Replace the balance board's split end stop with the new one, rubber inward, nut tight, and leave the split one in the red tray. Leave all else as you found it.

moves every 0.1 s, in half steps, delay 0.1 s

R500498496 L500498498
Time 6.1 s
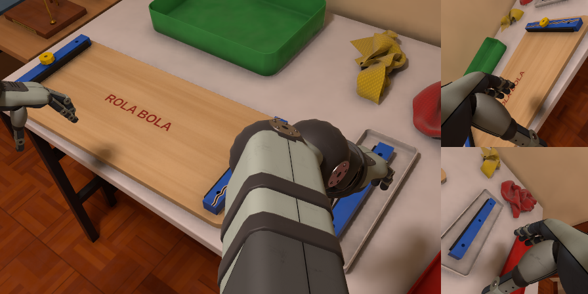C549 R532635340500600500577500564081t513490603i518589604m503589605r489590602e502564258 L414640384500600500423500436081t513510603i518411604m503411605r489410602e407546324

B504501503
B513504510
B525507520
B536511529
B544513535
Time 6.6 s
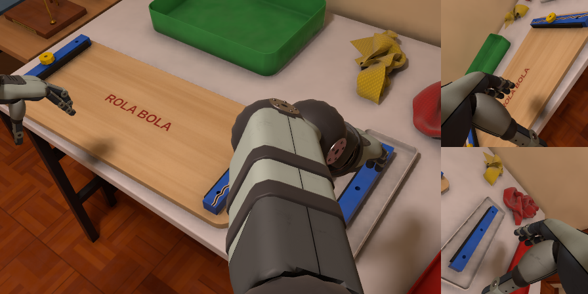C549 R532634350500600500574500567081t513490603i518589604m503589605r489590602e505564266 L413639390500600500426500433081t513510603i518411604m503411605r489410602e408546329

B547515537
B547515538
R496496494 B544514536
B538511531
B529508523
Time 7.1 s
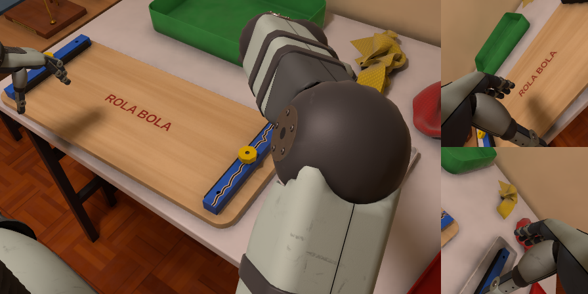C549 R529635388500600500564500577081t513490603i518589604m503589605r489590602e515564299 L406640411500600500436500423081t513510603i518411604m503411605r489410602e409546348

B517505513
hold
hold
hold
hold
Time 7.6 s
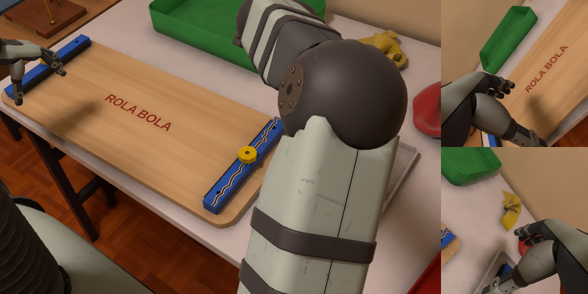C549 R528634396500600500561500579081t513490603i518589604m503589605r489590602e517563310 L404639414500600500439500421081t513510603i518411604m503411605r489410602e409546354

hold
hold
L500498496
hold
hold
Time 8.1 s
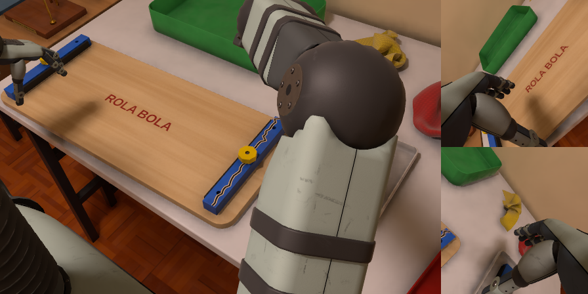C549 R528635396500600500561500579081t513490603i518589604m503589605r489590602e517564310 L404640415500600500439500421081t513510603i518411604m503411605r489410602e409546354

hold
hold
Li499500500m500511500r500504501
Li497500500m500533492r500524499
Li496500500m501548473r501551481
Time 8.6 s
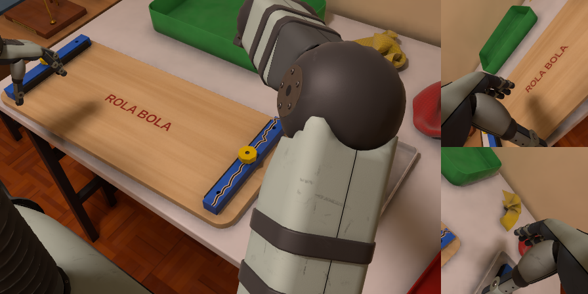C549 R528635396500600500561500579081t513490603i518589604m503589605r489590602e517564310 L404640415500600500439500421081t513510603i517411604m503416605r489412603e409546354

Li496500500m502541461r502551460
Lm502521465r503531456
hold
hold
Lr500500496
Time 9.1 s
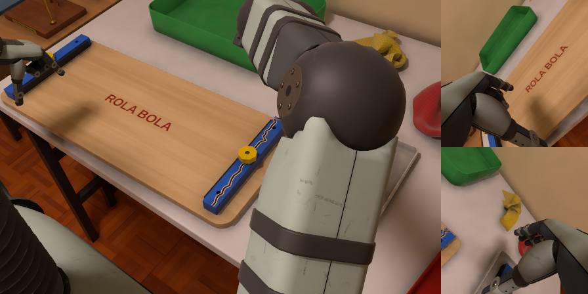C549 R528635396500600500561500579081t513490603i518589604m503589605r489590602e517564310 L404640415500600500439500421060t513510603i513412604m505463563r492466558e409546354

R502500494500498500500t500502501i500498501m500497500r500497500 L506498496t500498501i500503501
R504500490500492500500t500506501i500494501m500494500r500494500 L518500492500504500500t500494501i500506501e524504510
R506502484500484500500t500509501i500491501m500491500r500491500 L534502488500508500500t500491501i500509501e546508518
R508504478500474500500t500511500i500490500m500489500r500490500 L552504484500512500500t500489501i500510500e564512520
R510504472500470500500t500505500i500496500m500495500r500495500 L564504482500514500500t500490501i500506499e574516520
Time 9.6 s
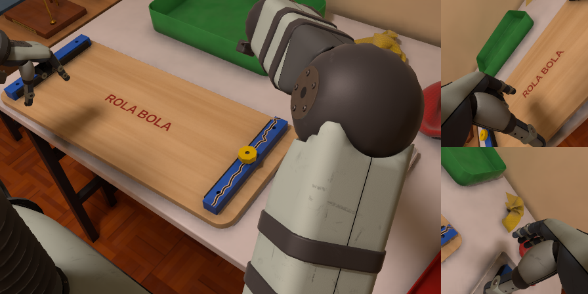C549 R529636394500600499554500584072t513497605i518581606m503582605r490583602e519563308 L409640414500600500435500424050t513505604i513422607m505463563r492466556e415547356

R510504470502468500500t500505500i500496500m500495500r500495500 L566504480500516500500e566516510
R508504470502468502500t500504500m500499500r500496500 L566506480500516500500t500496499i500498499
R508502470500468502500t500513500i500492500m500496500r500497500 L566506480500514498500t500500499i500501500
R508504470500468500500t500501500i500499500m500498500 L564504480500514498500t500499499
R508506470500470500500i500499500 L564504480500516500500
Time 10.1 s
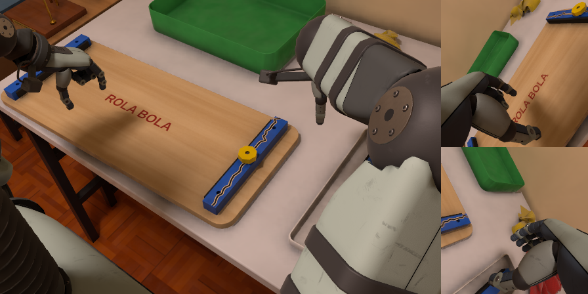C549 R531637387500600500526500597054t513508605i518573605m503576605r490575602e530561298 L428642409500600499425500434039t513496605i513426606m505463563r492466556e431550356

R510504472500470500500t500495500i500502500 L566504480502516500500t500488500i500514499m500500498r500500498
R510504472500468500500 L566506480502514500500t500499500i499500500m500501500r500499500
R510504472500468500500 L564506480500514500500i500498500r500500501
R508504470500468500500 L564504480500514498500i500493500m500500501r500500501
R508504472500468500500 L564504480500514498500
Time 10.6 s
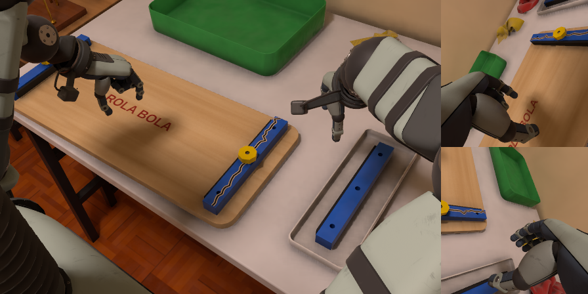C549 R534639379500600500496500600058t513504605i518575606m503575605r490575602e539562290 L446644403500600500416500445034t513493605i513429606m505464562r492466556e441551351

R508504472500470500500 L564506480500516500500
R510506472500470500500 L566506482500516500500e516502484
R510504472500468502500 L566506482500514500500e498492484
R508504472498468502500 L564504482500514500500e490490488
R508506472500468500500 L562504482500514498500e490494494
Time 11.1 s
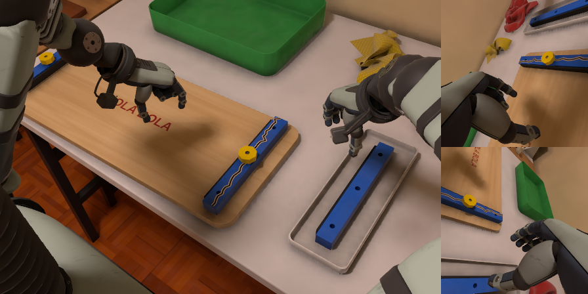C549 R537640372500600500466500594058t513504605i518575605m503575605r490575602e545564283 L465646398500600500409499458036t513494604i513427606m505463563r492466556e447552345

R508506472500470500500 L562506482502516498500e490496500
R506506472500470500500 L564506482502516500500e490496504
R506506472500468500500 L564504482500514500500e490496510
R508506472500468500500 L564506482500514500500e498504512
R508504472500470500500 L564508484500514498500e502508516
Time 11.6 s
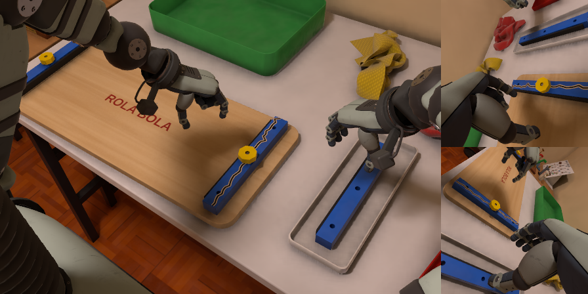C549 R539642364500600501439499579058t513504605i518575605m503575605r490575602e549567280 L483648393500600500404500471036t513494604i513427605m505463563r492466556e444550345

R508504472498470500500 L564506482500514498500e508510518
R506504476500470500500 L558504482500514500500e506508518
R506504480500476500500 L544504486500512500500e502508518
R502500486500486500500 L528502492
L512498496
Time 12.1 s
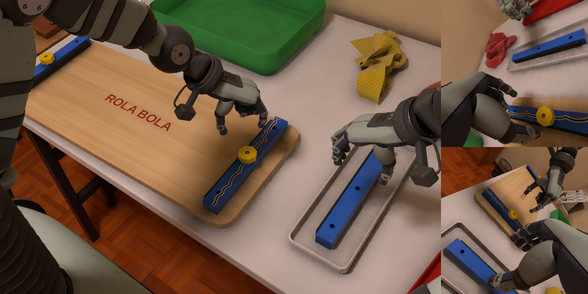C549 R541644358499600500421499561058t513504605i518575605m503575605r490575602e550568279 L498649389500600500401500483036t513494604i513427605m505463563r492466556e445552349

R498498498 L502498498500502500500
hold
L496500500
hold
hold
R496498498 L496498498
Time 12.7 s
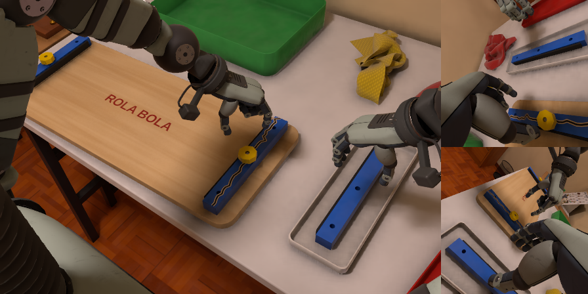C549 R541644357499600500420499560058t513504605i518575605m503575605r490575602e550568279 L499650389500600500401500484036t513494604i513427605m505463563r492466556e445553349

hold
L496498498
hold
hold
L498504502500508498500t500498500
L498512502500516498500i500501500
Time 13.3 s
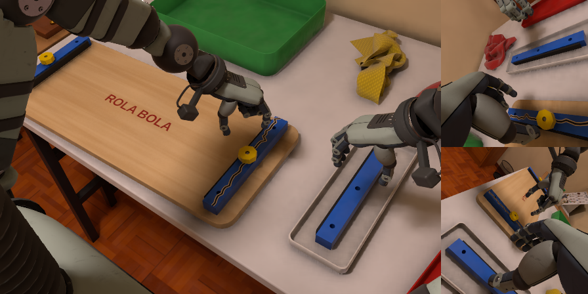C549 R541643357499600500420499560058t513504605i518575605m503575605r490575602e550568279 L499649389500600500401500484036t513494604i513427605m505463563r492466556e445553349

L498520504502524500500t500491500i500507500m500500499r500500499
L500526506502528500500t500499500i500501500m499500500r500500499
L500530506500528500500t500497500i500503500
L498532504500526498500t500503500i500498500r500500501
L498534502500520498500r500500501
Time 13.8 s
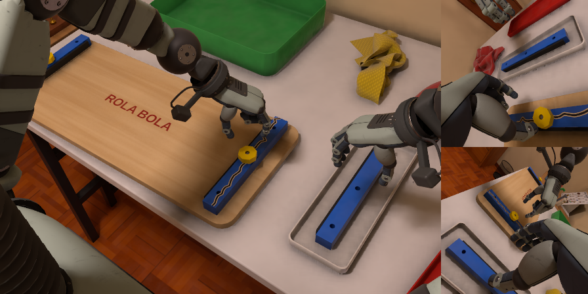C549 R541644357499600500420499561058t513504605i518575605m503575605r490575602e550568279 L499655390500600500400500506030t513490604i513430606m505463562r492466555e446558358

L498534500500516500500i500499500m501500500
L498536498500512500500
L498538498500508500500
L498534498500504500500
L498524500
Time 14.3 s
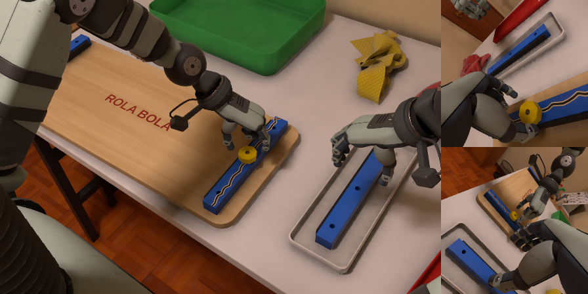C549 R541643357499600500420499560058t513504605i518575605m503575605r490575602e550568279 L499666391501600500402501520032t513492604i513430606m505463562r492466556e449565366

L498510498
hold
hold
hold
L500500500
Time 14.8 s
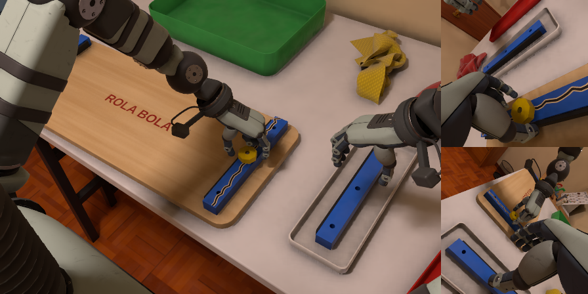C549 R541643357499600500420499560058t513504605i518575605m503575605r490575602e550568278 L499669391501600500402501521032t513492604i513430606m505463562r492466556e450567368

hold
L498500500t500496500i500503500
Lt500495500i500504500
L498500502t500495500i500504500
Lt500496500i500505500
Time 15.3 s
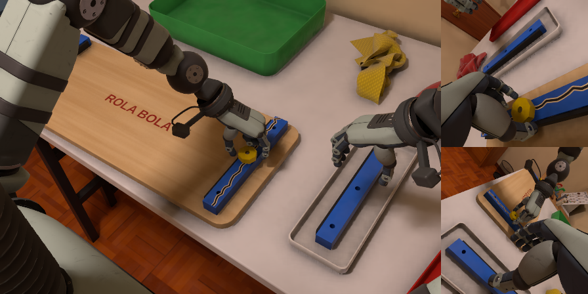C549 R541643357499600500420499560058t513504605i518575605m503575605r490575602e550568279 L499669391501600500402501521028t513488605i513433606m505463562r492466556e450567368

Lt500496500i500505500
Lt500496500i500505500
Lt500496500i500506500
Lt500496500i500506500
L498498498t500501500i500506500
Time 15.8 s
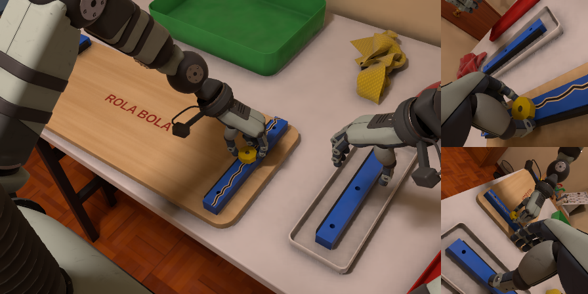C549 R541643357499600500420499560058t513504605i518575605m503575605r490575602e550568279 L499669391501600500402501521020t513484605i513440606m506463562r492466556e450567368

Lt500497499i501504499
Lt500491499i501509498m500500498r500500498
Lt501485497i502513496m500500497
Lt501485497i502514496r500500497
Lt501484497i502515496m500500497
Lm500500497r500500498
Lr500500498
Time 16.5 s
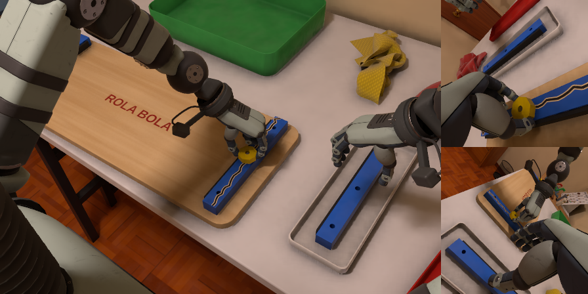C549 R541644357499600500420499560058t513504605i518575605m503575605r490575602e550568279 L499669391501600500402501521017t513482605i513442605m506463559r492466553e450567368

Lm500500497r500500498
hold
Lm500500498r500500498
L500498498m500500498r500500498
hold
Lm500499498r500499498
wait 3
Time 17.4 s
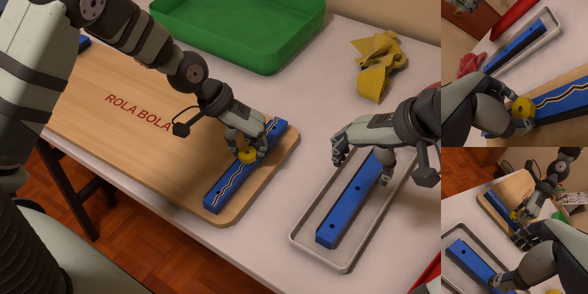C549 R541643357499600500420499560058t513504605i518575605m503575605r490575602e550568279 L499669391501600500402501521018t513482605i513442605m506462553r492465547e450567368

Lt501485496i502515496r500499499
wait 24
Lt500492499i500508499
Lt500501500i500501500
Li500499500
hold
Lt501500500i500499500
Lt500501500i500499500
Lt500503500i500496500
Lt500504500
Lt500502500m500500501r500500501
Lt500499500i500498500m500501504r500501504
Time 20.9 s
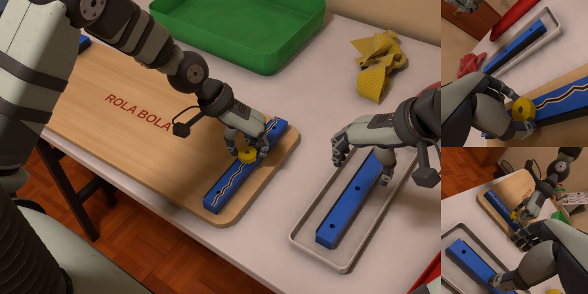C549 R541644357499600500420499560058t513504605i518575605m503575605r490575602e550568278 L499669391501600500402501521025t513488605i513437606m506462553r492464547e450567368

Lm500500505
Lm500500505r500501505
Lt500499500m500500505r500501505
Lm500501504
Lm500501503
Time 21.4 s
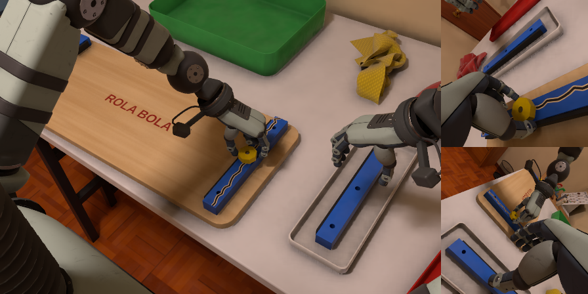C549 R541644357499600500420499560058t513504605i518575605m503575605r490575602e550568279 L499669391501600500402501521024t513486605i513436606m506463560r492466554e450567368

Lr500500501
Lr500500501
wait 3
L498500500500514500500
L498500500500538500500
L498498500500554500500
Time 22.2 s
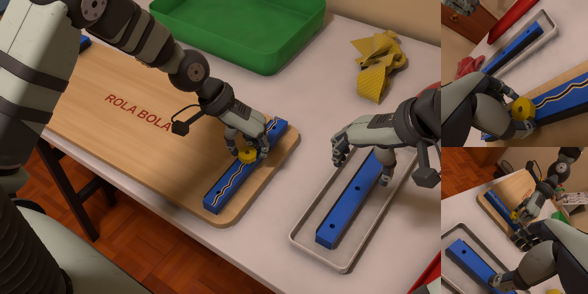C549 R541643357499600500420499560058t513504605i518575605m503575605r490575602e550568279 L499669391500600500404500529024t513486605i513436606m506464562r492466556e450568369

L498498500500560500500
L498500500500560500500
L498500498500558500500
L498498498500556500500
L498498498500554500500
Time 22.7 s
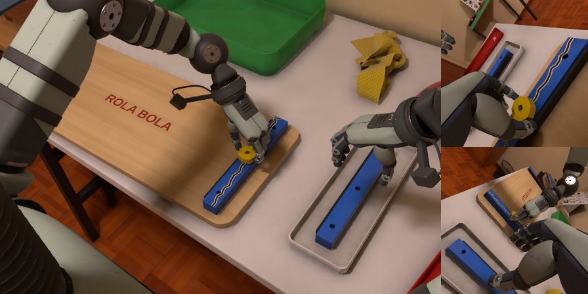C549 R541644357500600500420499560058t513504605i518575605m503575605r490575602e550568279 L499669391500600500435500576024t513486605i513436606m506464562r492466556e451577376

L498498498500554500500
L498500498500552498500
L498500498500550500500
L498500498502546500500
L498500498502544500500
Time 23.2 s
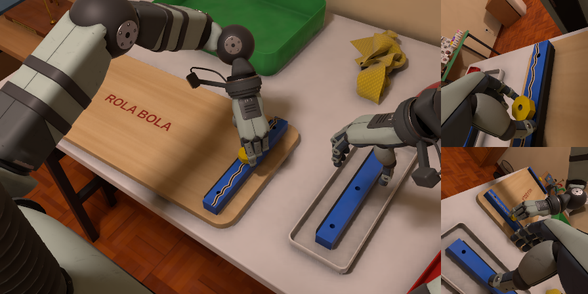C549 R541644357500600500420499561058t513504605i518575605m503575605r490575602e550568278 L499669391500600500480500598024t513486605i513436606m506464562r492466556e453588381

L498498496500544500500
L498498498500544500500
L498500498500542500500
L498500496500542500500
L496500496500542500500
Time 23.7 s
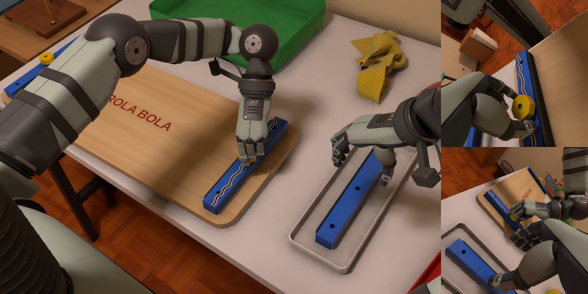C549 R541644357499600500420499560058t513504605i518575605m503575605r490575602e550568278 L500669391501600500521500598024t513486605i513436606m506464562r492466556e454600385

L496498496500546500500
L496498498502554500500
L498500498502558500500
L498500496500542502500
hold
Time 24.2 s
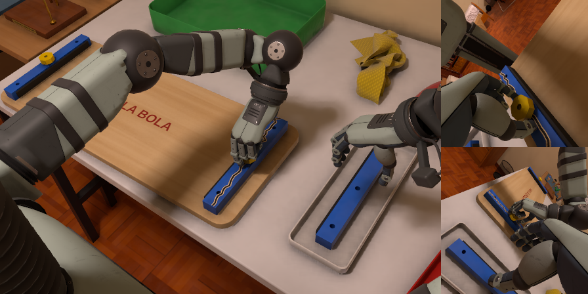C549 R541643357499600500420499560058t513504605i518575605m503575605r490575602e550568278 L500669391501600500564500577024t513486605i513435606m506464562r492466556e459605382

hold
L496498500502500498500
hold
L498498498500500500500
hold
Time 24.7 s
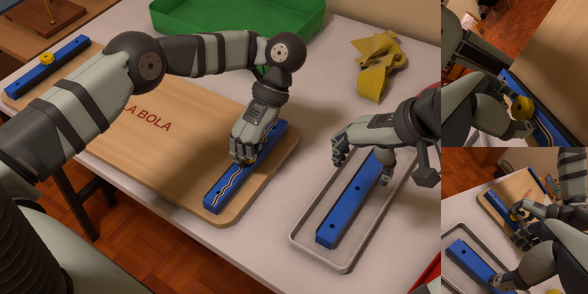C549 R541643357499600500420499560058t513504605i518575605m503575605r490575602e550568278 L499669391501600500567499574024t513486605i513435606m506464562r492466556e460605382

hold
Lt500499500i500502500
Lt500495500i500501500
hold
Lt500495500
Lt500495500
Lt500495500
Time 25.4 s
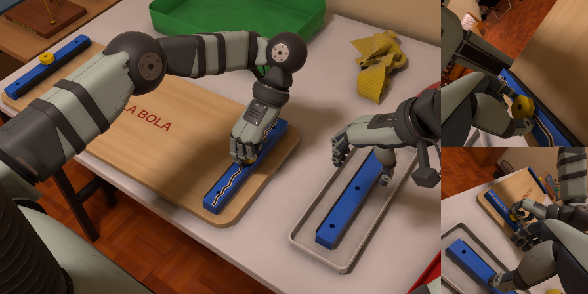C549 R541644357499600500420499560058t513504605i518575605m503575605r490575602e550568278 L500669391500600500567500574019t513481605i513435606m506464562r492466556e460606382

L496500498t500496499i500506499
Lt501491498i501512498m500500498r500500498
Lt501486496i501517496m500500497
Lr500500497
Lt501486496m500500497
Li502515497m500500497r500500498
Lt501488497i502513497r500500498
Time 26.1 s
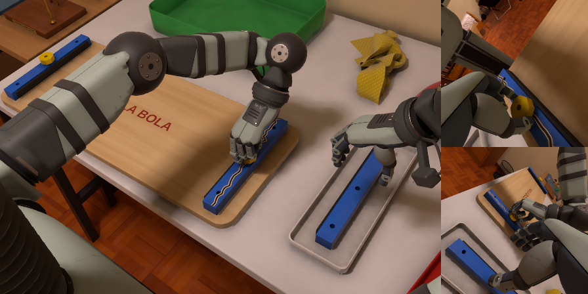C549 R541643357499600500420499560058t513504605i518575605m503575605r490575602e550568278 L499669391500600500567500574017t512480604i512438605m506464558r492466553e460606382

Lt501490498i502511498m500500497r500500498
Lt501494499i501507499r500500498
Lr500500498
Lm500499499r500499498
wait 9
L498498498500496500500
L498498498500484500500
